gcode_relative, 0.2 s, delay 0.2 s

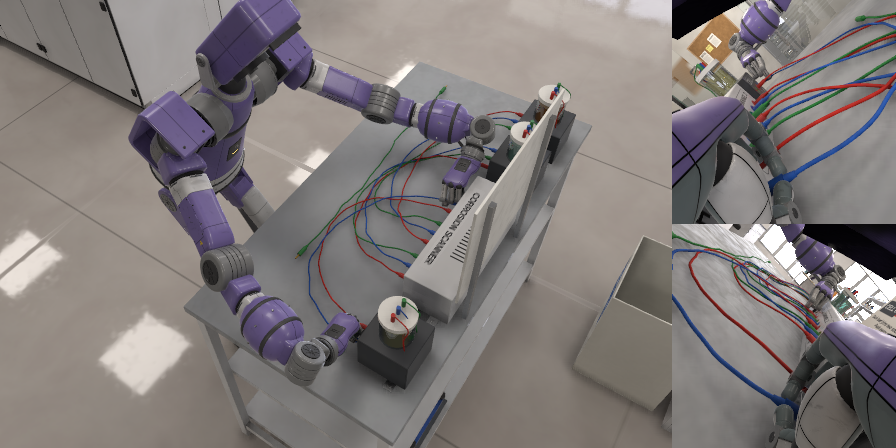R 585 -242 32, 15 36 -92, -14 93 34, 0, tips 19 37 105, 19 57 107, 7 45 63, -10 44 56. L 584 249 33, 15 -35 -93, 7 94 -34, 0, tips 18 -37 105, 19 -57 107, 7 -46 63, -10 -43 56. Base. Camera 997 -820 1331, -38 50 -78, 82 57 -3

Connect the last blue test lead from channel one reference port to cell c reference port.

T1 G91 G1 X3.1 Y0.0 Z1.2 A0.1 B-1.0 C-0.7 S0.5
T2 G91 G1 X2.3 Y-0.1 Z0.9 A-0.1 B-1.0 C0.6 S0.0
